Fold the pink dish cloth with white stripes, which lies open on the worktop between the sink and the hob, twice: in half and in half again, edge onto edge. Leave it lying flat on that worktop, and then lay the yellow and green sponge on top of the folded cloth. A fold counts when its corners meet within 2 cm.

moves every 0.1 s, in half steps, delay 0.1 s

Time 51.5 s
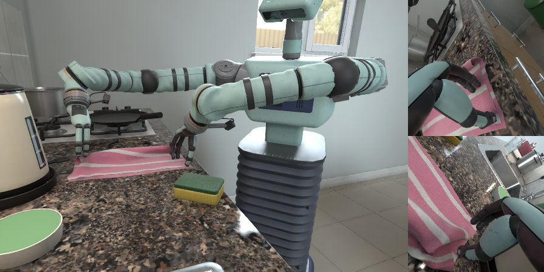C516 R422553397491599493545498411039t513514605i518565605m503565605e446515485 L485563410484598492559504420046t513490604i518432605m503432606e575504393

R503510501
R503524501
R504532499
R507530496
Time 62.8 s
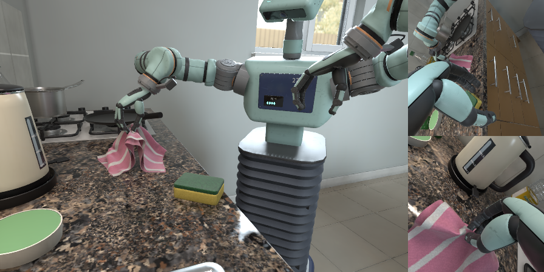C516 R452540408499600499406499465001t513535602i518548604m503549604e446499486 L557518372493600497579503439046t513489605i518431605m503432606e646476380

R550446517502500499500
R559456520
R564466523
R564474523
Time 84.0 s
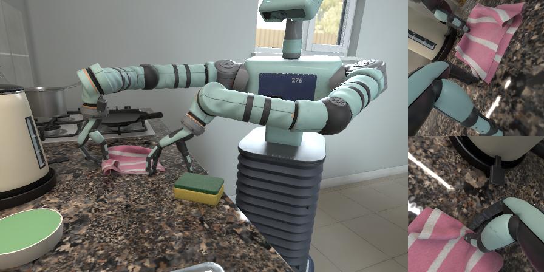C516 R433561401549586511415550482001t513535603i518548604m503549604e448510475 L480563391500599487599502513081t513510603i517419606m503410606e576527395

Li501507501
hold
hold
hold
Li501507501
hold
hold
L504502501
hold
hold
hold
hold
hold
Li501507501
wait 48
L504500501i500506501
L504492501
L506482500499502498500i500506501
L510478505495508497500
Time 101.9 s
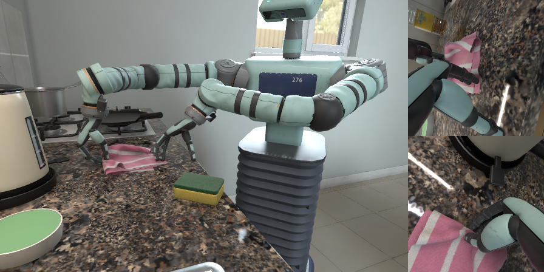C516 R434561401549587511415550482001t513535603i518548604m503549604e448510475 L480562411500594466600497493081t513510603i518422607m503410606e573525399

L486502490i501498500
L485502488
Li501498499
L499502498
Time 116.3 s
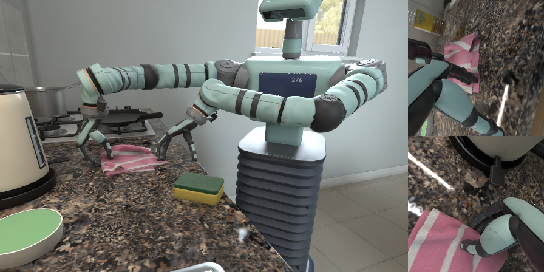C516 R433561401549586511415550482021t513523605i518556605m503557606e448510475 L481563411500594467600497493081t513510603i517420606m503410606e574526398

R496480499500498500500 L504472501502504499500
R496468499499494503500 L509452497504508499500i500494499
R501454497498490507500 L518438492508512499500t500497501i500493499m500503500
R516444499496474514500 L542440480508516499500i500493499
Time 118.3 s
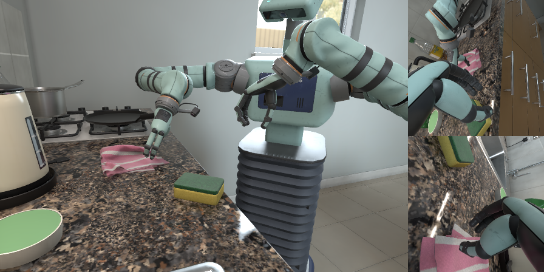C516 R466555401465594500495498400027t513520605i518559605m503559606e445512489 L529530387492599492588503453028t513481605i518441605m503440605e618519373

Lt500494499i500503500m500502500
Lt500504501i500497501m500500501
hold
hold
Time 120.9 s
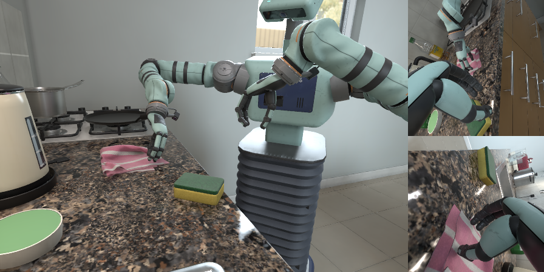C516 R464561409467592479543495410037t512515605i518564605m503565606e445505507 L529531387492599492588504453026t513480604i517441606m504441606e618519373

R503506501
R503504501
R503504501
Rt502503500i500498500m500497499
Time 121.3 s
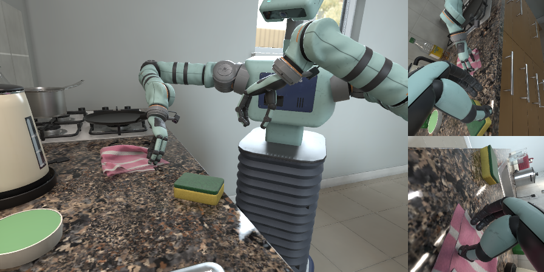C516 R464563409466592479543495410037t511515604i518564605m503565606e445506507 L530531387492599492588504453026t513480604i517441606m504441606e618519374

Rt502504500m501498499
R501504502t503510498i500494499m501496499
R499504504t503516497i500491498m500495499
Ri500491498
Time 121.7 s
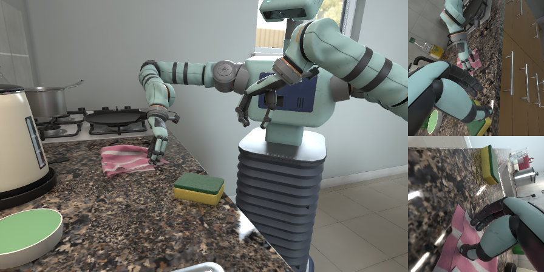C516 R464563409466592479543495410030t511519604i517561605m504562605e445506507 L529531387492599492588504453026t513480604i517441606m504441606e618519374

R499502504t502510498i500493499m500496499
Rt502506499i500495500m500496500
R501500504t501505499i500495500m500496500
R501500504
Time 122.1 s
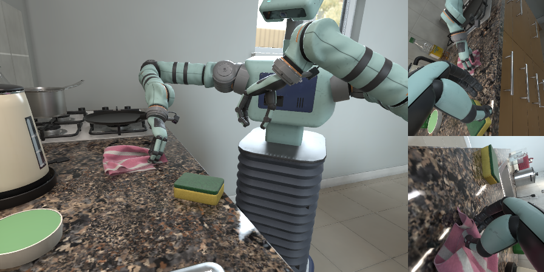C516 R464563410467592479543495410011t513532601i517553603m503556604e445506507 L529531387492599492588504453026t513480604i517441606m504441606e618519374

R499500504t501504499i500495499m500496499
R500498506t501504499
R500496506m500497500
Rt501504499i500496499
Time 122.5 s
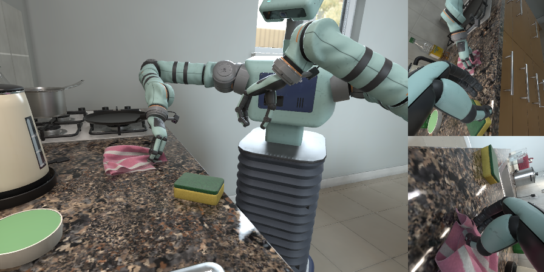C516 R463563411467592479543495410005t513534601i517550603m503553603e445505508 L529531387492599492588504453026t513480604i517441606m504441606e618519374

R503494501t501505499m500498500
R503494501i500495499m500497499
R503494501t501505499
R503494501t501506499i500495499
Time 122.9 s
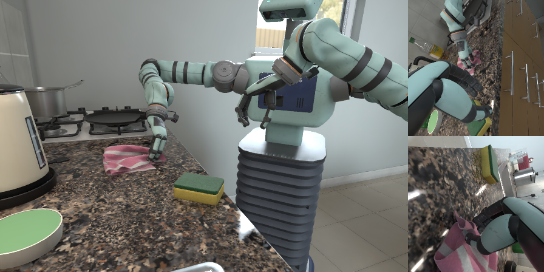C516 R463562411467592479543495410004t513534602i517550604m503551604e446505508 L529531387492599492588504453026t513480604i517441606m504441606e618519373

R503494501t501506498i500495499m500497500
Rt501507498i500494499
hold
Ri500493498m500496499
R503496501t501508497
R503492501t501509497i499493498
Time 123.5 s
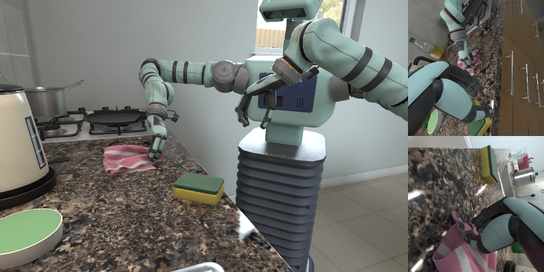C516 R463562411467592479543495410003t513534603i518549604m503550604e446504508 L529531387492599492588504453026t513480604i517441606m504441606e618519373

R501486502
R498476501m501496499
R498468501i500492497
R500472500t501510496
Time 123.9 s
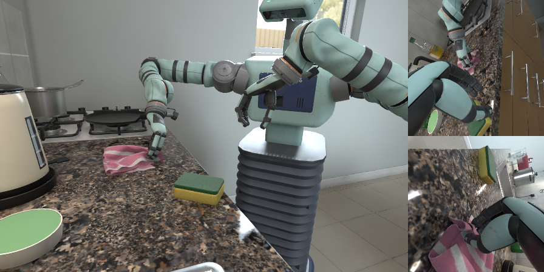C516 R463560411467592479543495410003t513534603i517549605m503549605e446503509 L529531387492599492588504453026t513480604i517441606m504441606e618519373

R500480500m500496498
hold
hold
R503496501
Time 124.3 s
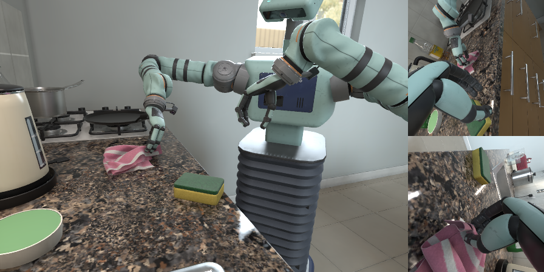C516 R462556411467592479543495410002t513534603i518548605m504549605e446501509 L529531387492599492588504453026t513480604i517441606m504441606e618519373

hold
L500498500500498500500t500502500i500498500m500498500
L481502500501488497500t500505500i500495500m500495500
R503496501499500498500 L460508501503478495500t500502500i500498500m500498500
R501498504497498497500 L439514499503474495500t500506500i500494500m500494500
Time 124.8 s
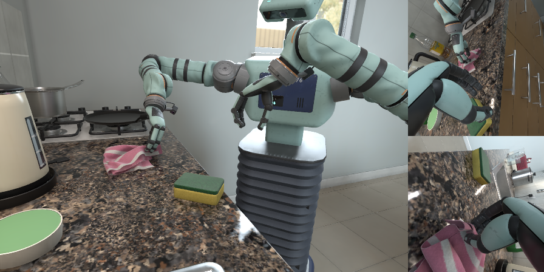C516 R462556411467592479543495410002t513534603i518548605m504549605e446501509 L527531387493600493590503456030t513482604i517439606m503440606e616519374

R501498504497498497500 L423520498503474497500t500502500i500499500m500498500
R503496503 L415520497503474497500t500507500i500494500m500493500
R505496503499500498500 L410522496503472495500t500502500i500499500m500499500
R503496503497498497500 L408522497501472497500t500506500i500494500m500494500
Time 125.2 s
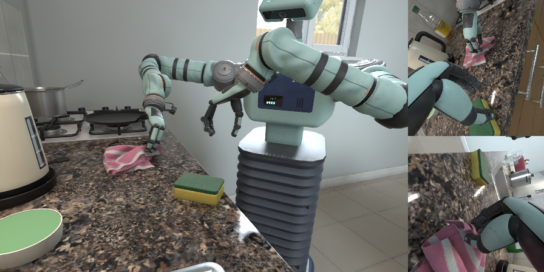C516 R462556411469592477544493410002t513534603i518548605m504549605e446500510 L509536386500600496597499477041t513487605i518434606m503434606e602517377

R503496503497498497500 L409522499501472497500t500502500i500499500m500499500
L410524500501472497500t500507500i500493500m500493500
R503496503499500498500 L413528504501472497500t500502500i500498500m500498500
R503496503497500497500 L423542517501474497500t500507500i500493500m500493500
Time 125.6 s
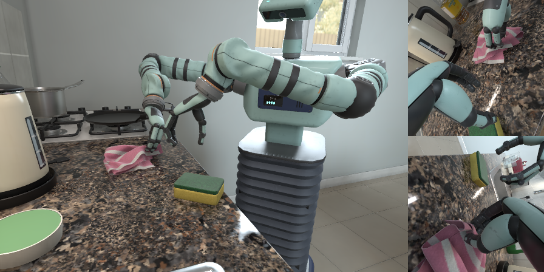C516 R462556411471593476544491411002t513534603i518548605m504549605e446499511 L488543385505600499600495498050t513492605i518429606m503429606e583515387

R505496503497498497500 L440552530501476497500t500503500i500498500m500498500
R505498503499498496500 L460548532497484499500t500508500i500493500m500493500e459506547
L477540531t500511500i500489500m500489500e478500528
R504496501497500499500 L489528523499498503500t500514499i500486499m500485500e489502516
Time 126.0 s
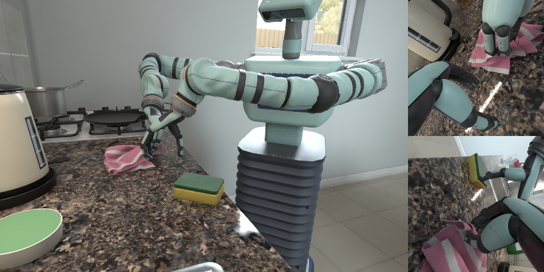C516 R462556412474593474545488411002t513534603i518548605m504549605e447499512 L476554391508600501599492512062t513498605i518423606m503423606e569514400

R504496501497500499500 L497516516m500489499e493502511
R503496503 L501506508
Li500498499
hold
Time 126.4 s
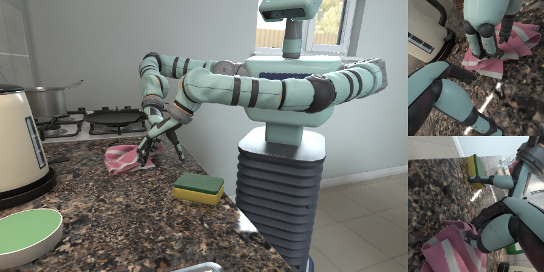C516 R463555412475593473545487411002t513534603i518548605m504549605e447498512 L474557394507600501599493513081t512510603i518413605m503411605e568515402

hold
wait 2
L507496502
hold
L504496501
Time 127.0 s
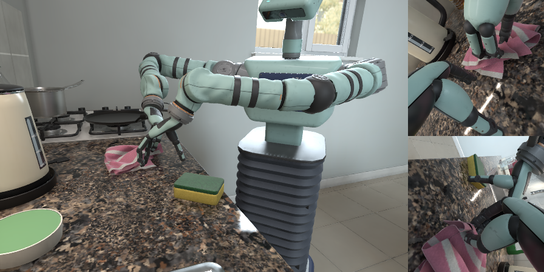C516 R462555412475593473545487411002t513534603i518548605m504549605e447498512 L474557394507600501599493513081t512510603i518414605m503410605e568515401

hold
hold
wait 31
L499506511
L496518518e490500514
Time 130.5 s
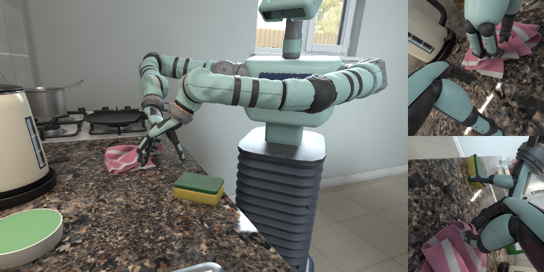C516 R463555412475593473545487411002t513534603i518548605m504549605e447498512 L474557394507600501599493513081t512510603i518414605m503410605e568515401

R503498501 L496518518e489498512
L496510514e489500512
L499508511e491500511
L502508506e494500508
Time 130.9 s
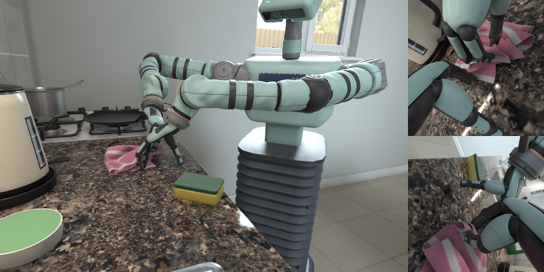C516 R462556412475593473545487411002t513534603i518548605m504549605e447499512 L473561397507600500599493513081t512510603i518414605m503410605e566515403

L503504503e496500508
L505502503e497498505
Li501496499
Li501495499
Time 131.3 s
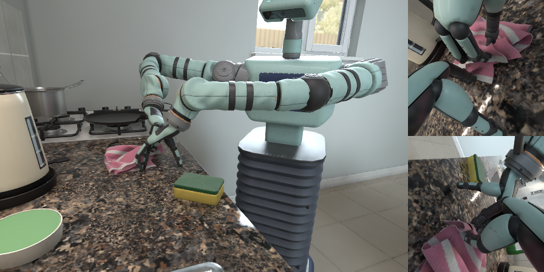C516 R463555412474593473545487411002t513534603i518548605m504549605e447498512 L472563398507600500599494513081t512510603i517414605m503410605e566514404

Li501495498
hold
Li500499500
Li500501501m501500501
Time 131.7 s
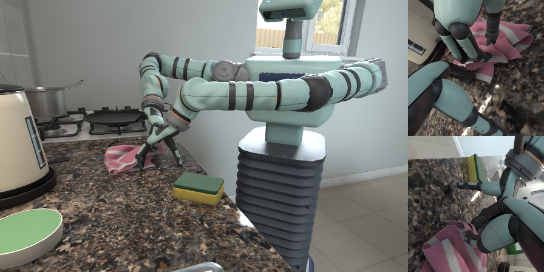C516 R463556412475593473545487411002t513534603i518548605m504549605e447499512 L472563398506600500599494513081t513510603i518409603m503410605e566514403

hold
Rt501509497
R501494502t501507498i500494498m500497499 L504500501
R497490503t501506498i500495498 L506502498m500501501
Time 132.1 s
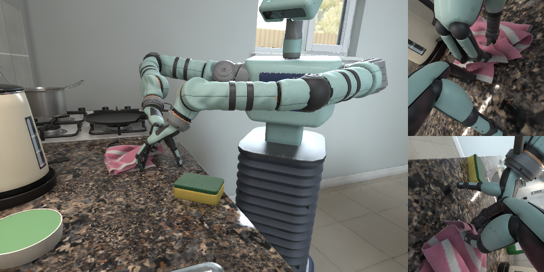C516 R463556412475593473545487411002t513534603i518548605m504549605e447498512 L472563398506600500599494513081t512510603i518412605m504410605e566514403

R495488504t500505498m500498499 L508502497
R496490506t500505499i499496499 L507502496e497492503
R497490503t500504499 L506502494e495490504
R497490503i499497499 L506502494e497494503
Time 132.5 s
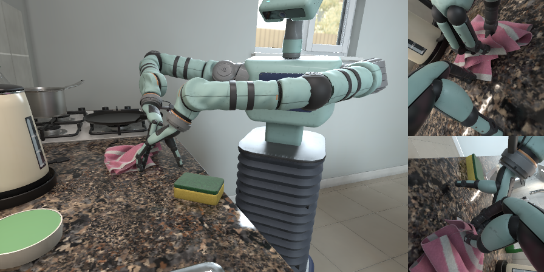C516 R461554413474593473545487411003t513533603i518548605m503549605e447497513 L473563397506600500599494512081t512510603i518412605m505410605e567513403

R495488504 L508502493e497496503
R495488504 L508500491m497502501e497496503
R497490503m500498500 L508500493e495496504
R497490503 L507502496e497496505
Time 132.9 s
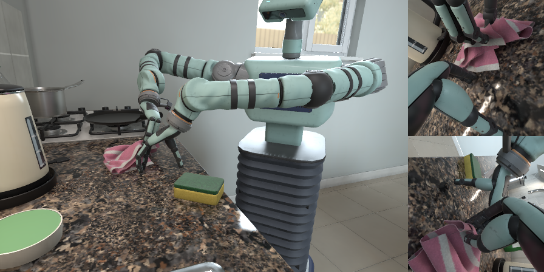C516 R460552413475593473545487411003t513533603i517548605m503549605e448495514 L473563396506600500599494512081t512510603i518412605m505409605e567512402

R497490503 L507502496m497503501
hold
Lm498504500
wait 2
Lm498504501
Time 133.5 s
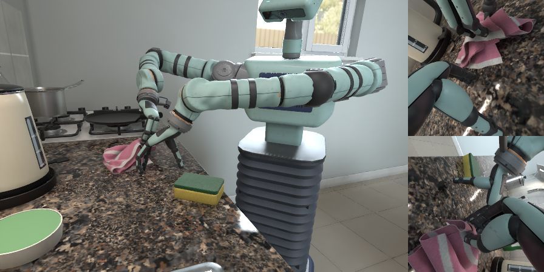C516 R459551414475593473545487411003t513533603i517548605m503549605e448494515 L473563395506600500599494512081t512510603i518412605m503410605e567511402

hold
hold
Lm499504501
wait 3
Lm500504502
hold
hold
R504500499 L505500503
R504502499 L505496503m500505501
R506506500 L505492503499502498500
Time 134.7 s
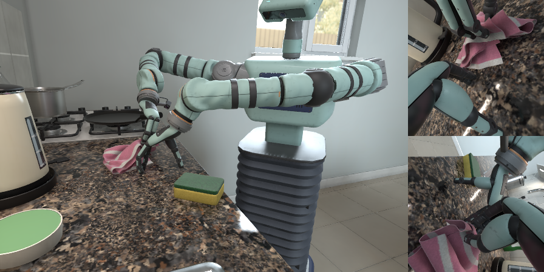C516 R459551413475593473545487412003t513533603i517548605m503549605e448494515 L473562395506600500599494513081t512510603i518412605m503410606e567511402

R508510499 L507486502497502497500
R514514498 L510480499493504498500m501499499
R518514496 L511478494492506501500m501496499
R518512496 L512482492492506501500
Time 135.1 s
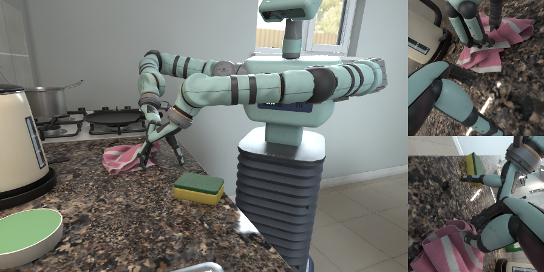C516 R461555413475593473545487411003t513533603i517548605m503549605e448496514 L474560394507600496599493510081t512510603i518412605m503414606e567509401

R513508496 L511488494491506499500
R509504497 L509492497491506499500e498486501
R506502500 L506494500491506499500e499488503
hold
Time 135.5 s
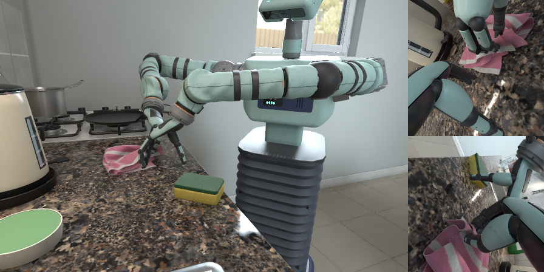C516 R462557412475593473545487411003t513533603i517548605m503549605e447499512 L475558393507599489600493506081t513510603i518412605m504411606e569506399

L505496503498502501500
hold
hold
L500504513508496499500
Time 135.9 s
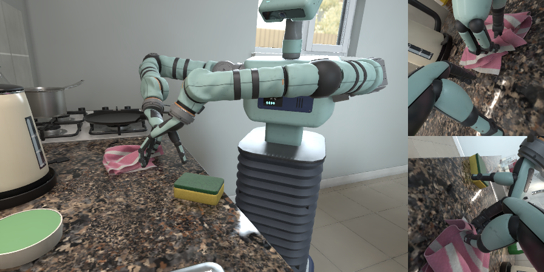C516 R463557412475593473545487411003t513533603i517548605m503549605e447499512 L475558393507599488600493505081t513510603i518412605m504411606e569505399

L497510522515492501500
L496510525515492501500
L494510521511496501500e489526516
L497510516504498501500e490526514
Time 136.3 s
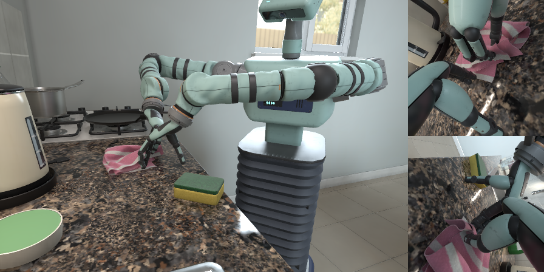C516 R463557412475593473545487411003t513533603i517548605m503549605e447499512 L474560397507600497599493509081t513510603i518412605m504411606e568507400

L501508508e495518510
L504506505
L503506503
L505504503
